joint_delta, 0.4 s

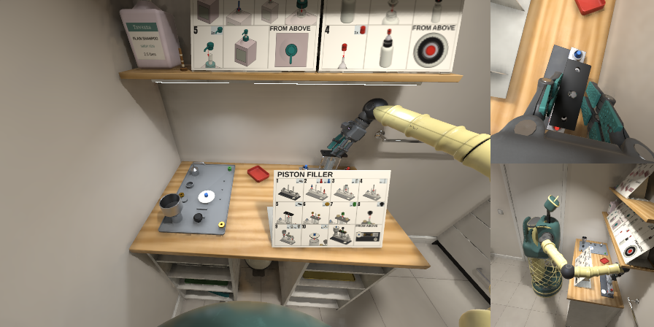R joints 103 57 78 76 119 83 -70, 848 -435 193, 3 41 -91, 100 -6 0, 45. Torso joints 629. Base. Camera 137 1 642, 79 2 -61, 3 -100 0

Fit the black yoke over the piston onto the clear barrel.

R492501497503498487502490
